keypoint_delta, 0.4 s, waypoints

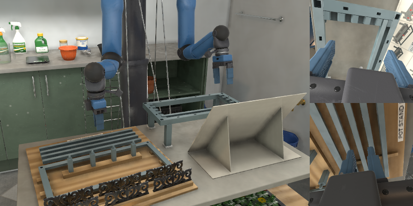R -214 528 1082, 2 100 5, -42 -4 91, 24. L 331 419 1350, 10 97 -24, 36 -26 -89, 94. Base. Camera 1492, 1 37 93, 100 -2 0

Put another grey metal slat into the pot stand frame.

R344537479499498491496501489 B500500500
